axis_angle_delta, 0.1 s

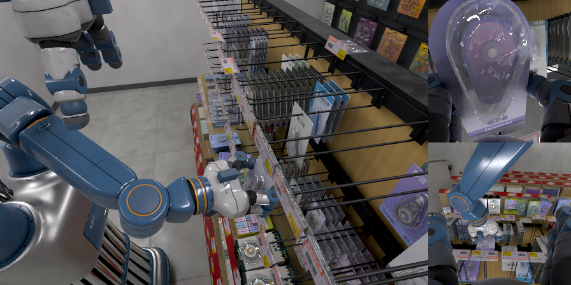R 414 -168 655, 0 0 -100, 0 100 0, 115, tips 0 -72 116, 15 70 117, -15 70 117. L 650 -200 439, 94 26 -22, -25 96 9, 39, tips 0 33 114, 15 -30 115, -15 -28 115. Camera 531 -449 783, 9 73 -68, 99 -15 -3

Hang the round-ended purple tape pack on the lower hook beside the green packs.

right position: 0.0 0.0 0.0
left position: -0.6 -0.1 0.2; rotation: -0.26 -0.77 0.59 0.8; gripper: 2.4; thumb: 0.0 -1.5 -0.6; index: 0.0 0.8 -0.2; middle: 0.0 0.5 -0.1
